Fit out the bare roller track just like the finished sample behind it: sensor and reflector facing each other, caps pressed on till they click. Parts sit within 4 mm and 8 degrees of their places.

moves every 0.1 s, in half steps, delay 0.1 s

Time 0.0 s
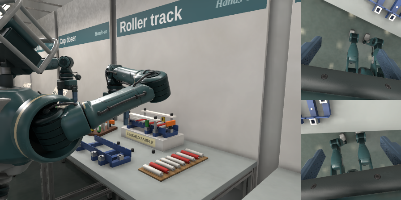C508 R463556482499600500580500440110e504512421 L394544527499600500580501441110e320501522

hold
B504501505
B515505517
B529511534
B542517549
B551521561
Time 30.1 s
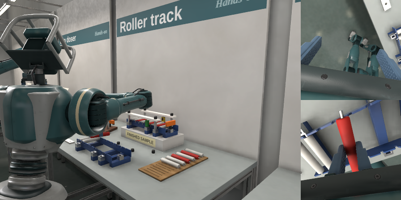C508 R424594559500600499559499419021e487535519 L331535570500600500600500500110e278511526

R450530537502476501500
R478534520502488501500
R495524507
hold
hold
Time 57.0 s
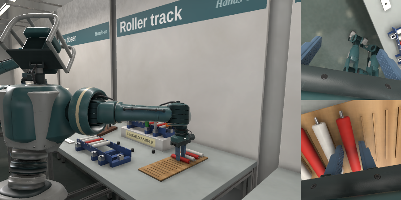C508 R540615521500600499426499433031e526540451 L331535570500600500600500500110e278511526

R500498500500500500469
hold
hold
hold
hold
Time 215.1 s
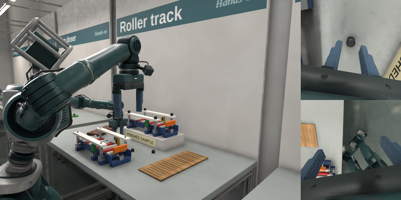C508 R483536427499600500451500413110e441514374 L450608590501600499578499563034e379553619

L500510500
L501522498502500501500
L501528498
L502524501
L499522502
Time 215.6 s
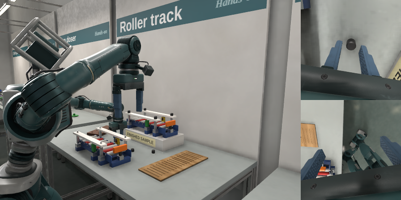C508 R483536427499600500451500413110e441514374 L450613589501600500578499563034e380554618

L500518500
L500510500
L500504500
hold
L500500500499500502466
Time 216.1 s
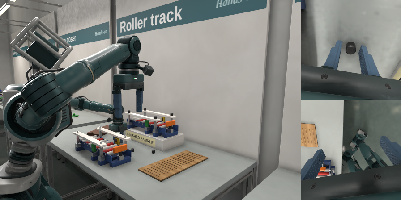C508 R483536427499600500451500413110e441514374 L450616589501600500578499563034e380555618

hold
L500500500500500500500
hold
hold
hold
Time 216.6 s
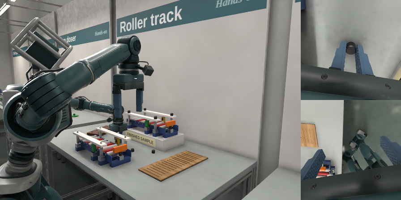C508 R483536427499600500451500413110e441514374 L450616589501600500578500563019e380555618

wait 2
L500484500
L498464499
L494434498
L486410497
L474398497
L459400496498500499500e469458510
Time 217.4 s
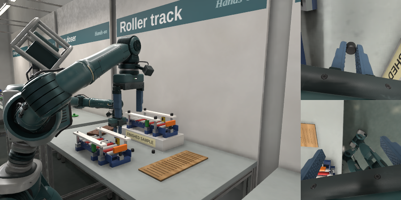C508 R483536427499600500451500413110e441514374 L448601589501600500578499563019e377550620

L440412495
L422424491
L411440487
L411456487
L431482492
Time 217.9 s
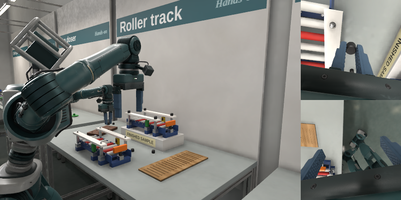C508 R483536427499600500451500413110e441514374 L430580587502600500578499563019e361541621

L457502495
L482508498
hold
hold
L500514500
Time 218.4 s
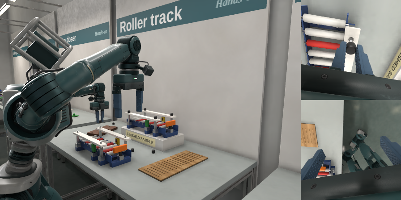C508 R483536427499600500451500413110e441514374 L422580587501600500578499563019e355540621

L500526500
L500528500
L500524500
L500520500
L500518500
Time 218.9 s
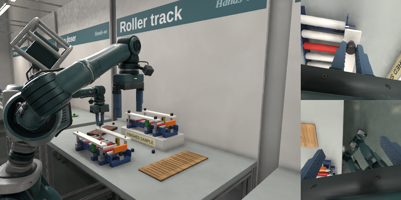C508 R483536427499600500451500413110e441514374 L422585587501600499578500563019e354540621

L500516500
L500516500
L500514500
L500518500
L499520502
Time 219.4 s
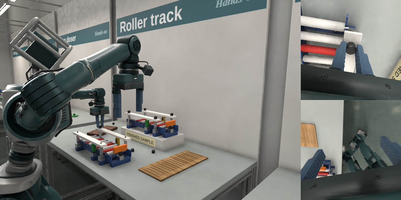C508 R483536427499600500451500413110e441514374 L422588586502600500578499563019e354541621

hold
L499508502501500503500
L498500499
L500498500
hold
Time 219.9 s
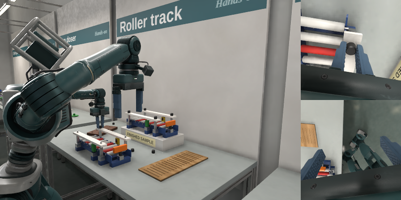C508 R483536427499600500451500413110e441514374 L422589586501600500578499563019e354541621

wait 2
L500498500500500500510
L498498499500500500509
hold
L500500500
hold
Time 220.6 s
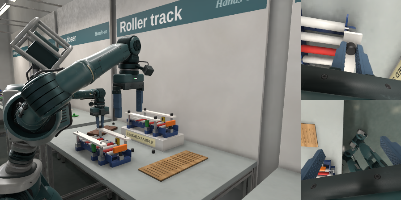C508 R483536427499600500451500413110e441514374 L422589586501600500578499563019e354541621

hold
hold
hold
L500484500
L503464499
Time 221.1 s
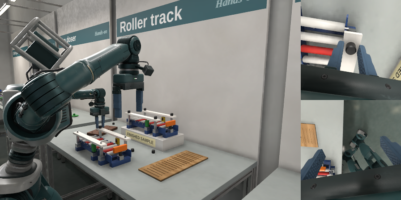C508 R483536427499600500451500413110e441514374 L422588586501600500578500563028e354541621

L511436493
L524424487
L554446473
L581482457498500499506e611510498
L595516449e617510487
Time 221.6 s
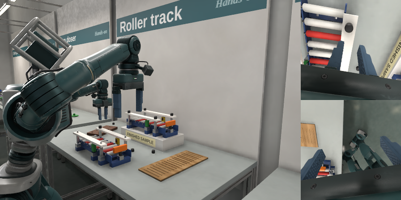C508 R483536427499600500451500413110e441514374 L429574582501600500578499562028e365541621

L595534449500500500500
L592542450
L592546452
L593546453
L592546452
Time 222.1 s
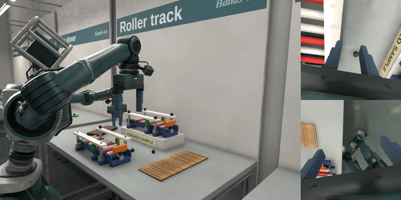C508 R483536427499600500451500413110e441513374 L456584568500600499578500562034e398547613

L589554453
L583562458
L562578469
L541586481
L520576490
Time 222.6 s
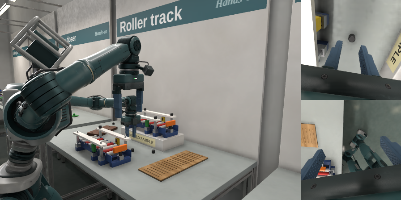C508 R483536427499600500451500413110e441513374 L473599558500600499578500563034e412552604

L507552498
L500526500
hold
L500502500
hold
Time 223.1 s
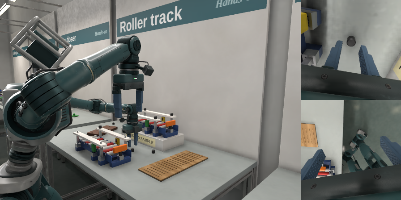C508 R483536427499600500451500413110e441513374 L475608557501600499578500563034e413557601

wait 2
L499510502
L499522502
L499528502
L500526500
L501522498
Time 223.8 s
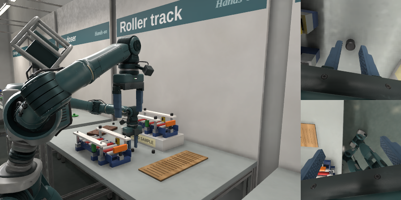C508 R483536427499600500451500413110e441513374 L475612558501600499578500563034e412559601

L500518500
L500512500
hold
hold
L500500500500498500466
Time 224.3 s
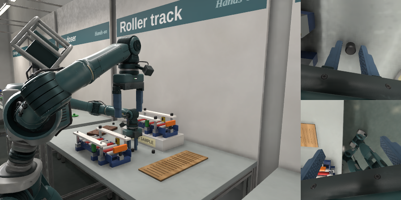C508 R483536427499600500451500413110e441513374 L475616558501600499578500563034e412561601

hold
hold
hold
hold
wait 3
L500484500
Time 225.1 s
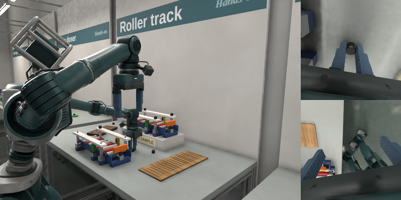C508 R483536427499600500451500413110e441513374 L475616558501600499577500563019e412561601

L501466498
L499436497
L498414495
L495398490
L490398480
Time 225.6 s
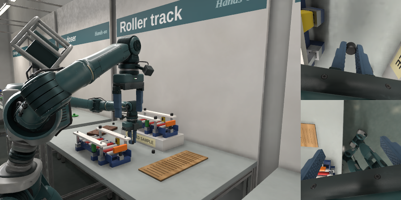C508 R483536427499600500451500413110e441513374 L474598557501600499577499563019e413554602

L485402465e521444495
L482412451e522426493
L475434434e524430485
L470460423e527458478
L475490438499502502500e522488480
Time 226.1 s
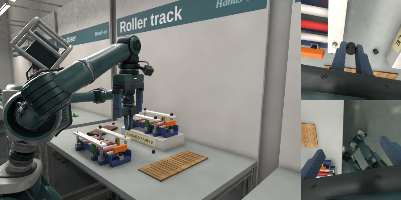C508 R483536427499600500451500413110e441514374 L468579543501600500578499563019e419539599

L486506463
L495510483
hold
hold
hold
L500512500
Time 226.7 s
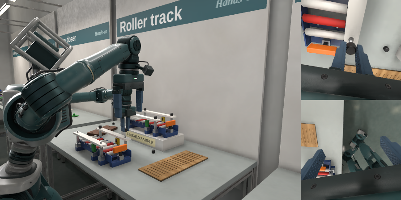C508 R483536427499600500451500413110e442514374 L466580538500600500578500562019e421539597

L500526500
L499530502501500498500
L500524500
L500520500
L500518500
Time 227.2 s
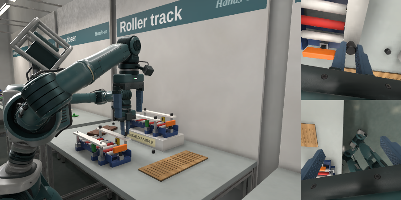C508 R483536427499600500451500413110e442514374 L467586538501600500578499563019e420542597

L500516500
L500516500
L502516501
L499520502
L499520502
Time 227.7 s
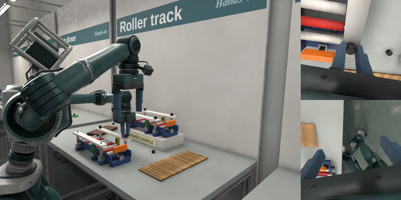C508 R483536427500600500451500413110e441514374 L467588538502600499578499562019e420543598

hold
L499510502
L499504502
L499502502
hold
hold
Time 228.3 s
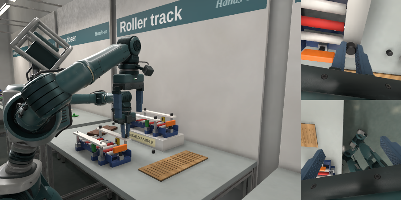C508 R483536427499600500451500413110e442514374 L467588538502600499578499562019e420544598

L499502502499500502510
L499502502499500502509
hold
hold
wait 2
L502482501
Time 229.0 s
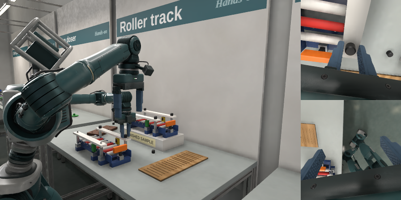C508 R483536427499600500451500413110e442514374 L467589538501600499578500563028e420544598

L504460501500502500500
L518434504501510498500
L533424510500520500500e510450489
L551446518500530500500e515448482
L563484525500536500506e516470480
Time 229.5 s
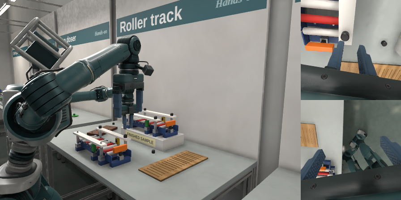C508 R483536427499600500451500413110e441514374 L473574540501600499586500552028e422534595

L568522529500540500500
L571540528500540500500
L571554528501540498500
L571560528501540498500
L569568527501542498500
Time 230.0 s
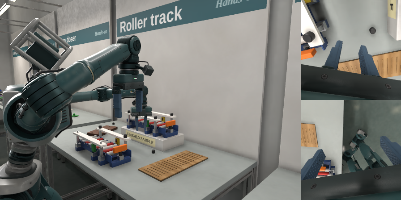C508 R483536427499600500451500413110e442514374 L491584547500600499598500518034e428537588

L567572526501540498500
L560586524501536498500
L548590519501528498500
L529578513501518498500
L513554505501508498500
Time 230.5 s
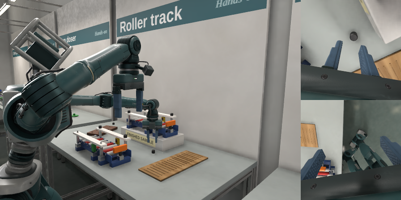C508 R483536427499600500451500413110e442514374 L505604552501600499600499490034e434546578

L504530501
hold
L500502500
hold
L500502500
L499512497
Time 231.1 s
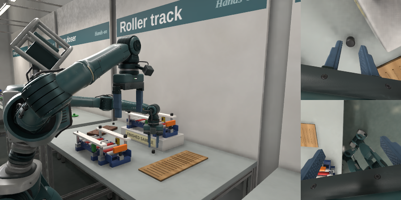C508 R483536427499600500451500413110e442514374 L506608552501600499599499489034e434548578

L499522497502500501500
L499528497
L500526500
L500524500
L500520500
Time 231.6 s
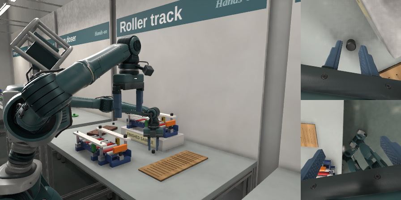C508 R483536427499600500451500413110e442514374 L506614552501600500599499490034e434551576

hold
L500504500
hold
L500500500500500500466
hold
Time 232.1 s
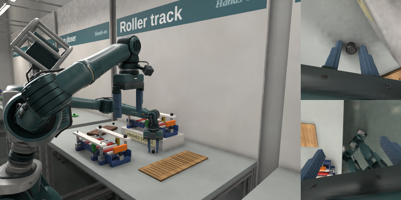C508 R483536427499600500451500413110e442514374 L506616552501600500599499489033e434552576

hold
hold
hold
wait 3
L500484500
L499464497
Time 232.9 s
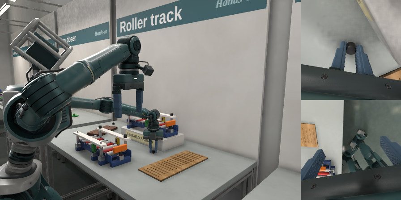C508 R483536427499600500451500413110e442514374 L506616552501600500599499490019e434552576

L491434495
L481416489
L466406482
L453410472
L439420463499500502500
